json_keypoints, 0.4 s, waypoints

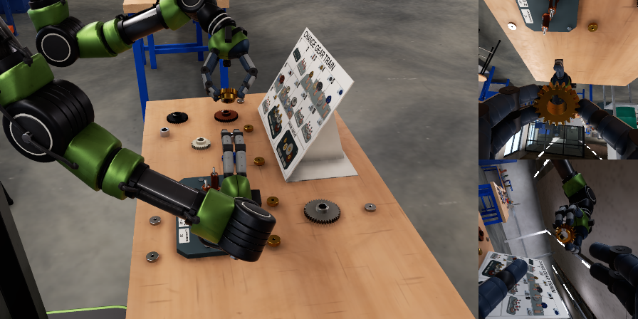R 520 -154 218, 0 94 33, 8 -33 94, 61, tips 0 -39 145, 12 39 147, -12 39 147. L 531 -23 283, -9 -76 -64, 99 -10 -2, 35, tips 0 26 145, 12 -26 146, -12 -25 146. Base. Camera 469 -949 698, 7 84 -53, 99 -10 -2
{"right": {"points": [520.3, -267.6, 178.5, 516.4, -140.9, 179.9, 523.3, -167.7, 256.4], "thumb": [0.0, -39.5, 145.0], "index": [11.5, 38.9, 146.6], "middle": [-11.5, 39.1, 147.0]}, "left": {"points": [541.5, 68.0, 359.4, 558.3, -26.3, 282.1, 503.8, -20.7, 282.9], "thumb": [0.0, 26.2, 144.9], "index": [11.5, -26.2, 146.3], "middle": [-11.5, -25.1, 146.0]}, "base": [0.0, 0.0, 0.000]}

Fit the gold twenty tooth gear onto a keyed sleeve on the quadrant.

{"right": {"points": [518.4, -197.7, 180.9, 524.6, -75.6, 214.5, 535.8, -121.8, 281.0], "thumb": [0.0, -39.7, 145.0], "index": [11.5, 39.4, 146.5]}, "left": {"points": [554.3, 67.0, 367.5, 561.6, -32.7, 298.1, 521.8, -27.7, 298.3], "thumb": [0.0, 15.2, 142.2], "index": [11.5, -15.4, 143.4], "middle": [-11.5, -16.7, 144.0]}}
